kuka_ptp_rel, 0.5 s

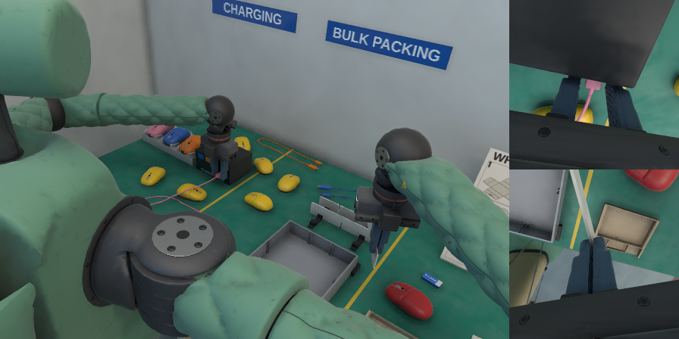R joints 89 104 -77 144 -80 97 -152, 381 -488 199, 0 0 -100, 21 -98 0, 1. L joints 75 29 -81 109 78 -96 61, 689 -11 46, 0 0 -100, -30 -95 0, 27. Torso joints 583. Base. Camera -251 -452 750, 79 27 -55, 35 -93 4

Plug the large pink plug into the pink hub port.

R: GRIP(0.0)
L: PTP_REL {A1 0.65, A2 0.07, A3 0.52, A4 0.56, A5 0.54, A6 -0.65, A7 0.42}
L: GRIP(25.9)
